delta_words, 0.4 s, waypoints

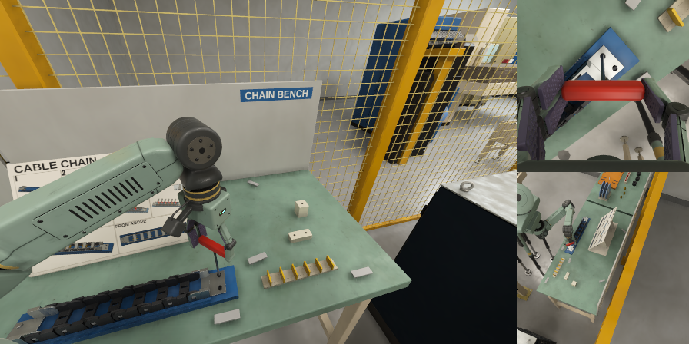R -101 359 275, 0 100 0, 86 0 -50, 79. Base. Head -20 31. Camera 501, 0 52 85, 100 0 0

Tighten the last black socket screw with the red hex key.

R up 8 ccw 4 close 9
